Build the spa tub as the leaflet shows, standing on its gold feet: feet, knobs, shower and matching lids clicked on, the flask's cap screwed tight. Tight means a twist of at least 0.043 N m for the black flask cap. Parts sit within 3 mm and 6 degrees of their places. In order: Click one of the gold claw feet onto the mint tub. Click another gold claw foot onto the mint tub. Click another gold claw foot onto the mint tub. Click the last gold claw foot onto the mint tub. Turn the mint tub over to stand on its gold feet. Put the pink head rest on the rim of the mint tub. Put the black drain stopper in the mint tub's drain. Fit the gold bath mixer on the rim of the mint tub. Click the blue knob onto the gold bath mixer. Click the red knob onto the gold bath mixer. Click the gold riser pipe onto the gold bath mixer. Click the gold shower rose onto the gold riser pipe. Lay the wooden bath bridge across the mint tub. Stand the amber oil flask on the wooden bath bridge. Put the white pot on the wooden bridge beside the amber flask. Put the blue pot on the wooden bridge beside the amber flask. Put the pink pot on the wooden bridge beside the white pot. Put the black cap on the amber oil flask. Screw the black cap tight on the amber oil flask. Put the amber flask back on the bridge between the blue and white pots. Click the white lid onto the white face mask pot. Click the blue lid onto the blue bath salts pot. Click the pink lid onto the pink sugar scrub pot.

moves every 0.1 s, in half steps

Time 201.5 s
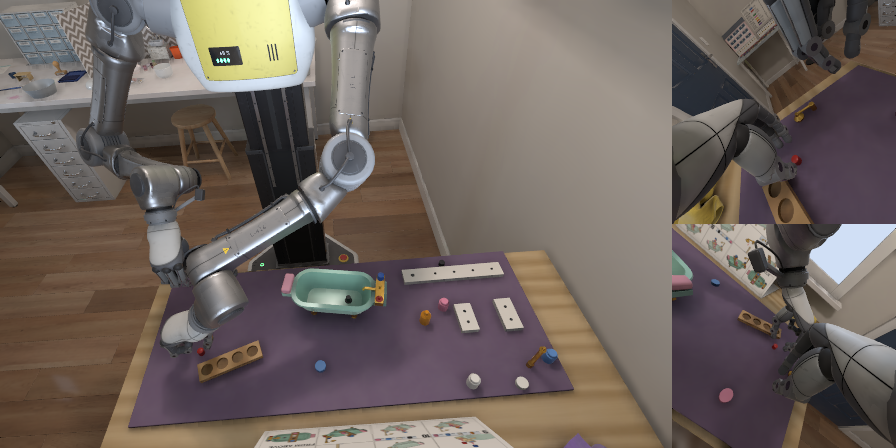C546 R404666370502600498516498401002t516537634i517563635m507547580r489544571e334624453 L411681336495600501600505506032t515473634i526426636m507425636r489457571e499602392

R506498502 L506498502
hold
L504496504
hold
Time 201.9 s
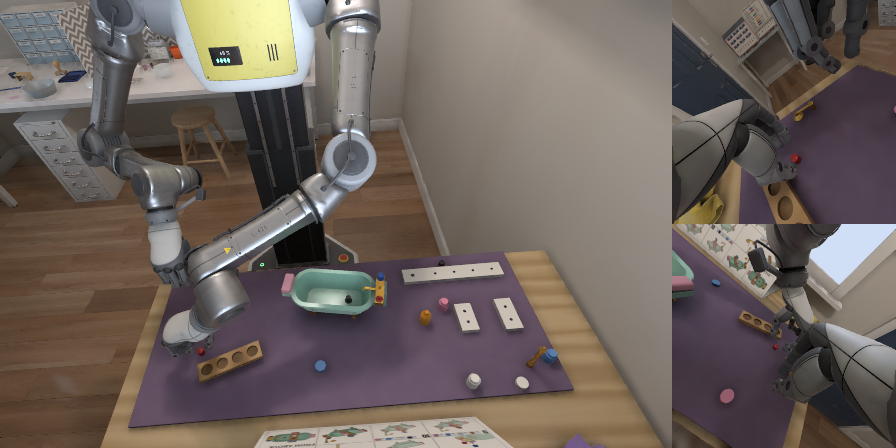C546 R405666370502600498516498401002t516537634i517563635m507547580r489544571e335624453 L412681336495600501600505506032t515473634i526426636m507425636r489457571e500602392

hold
L498512502
L498524502
L498526502
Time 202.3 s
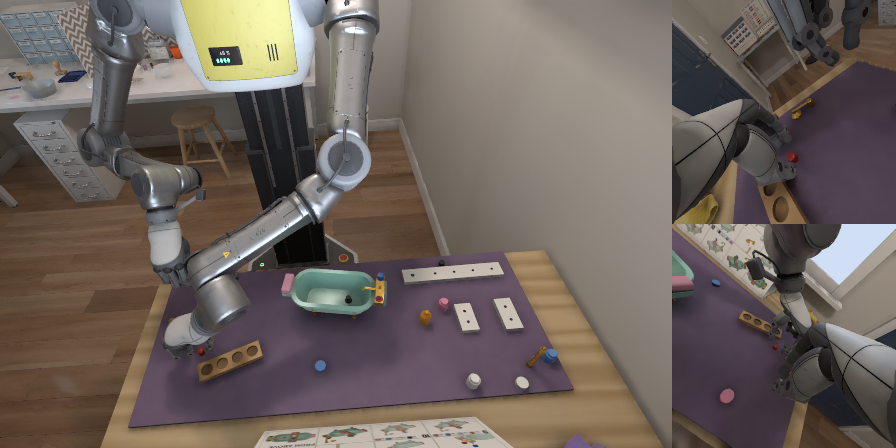C546 R405666370502600498516498401002t516537634i517563635m507547580r489544571e335624453 L412684336495600501600505506032t515473634i526426636m507425636r489457571e498603392

L500520502
L502514504
L504510502
L502504502
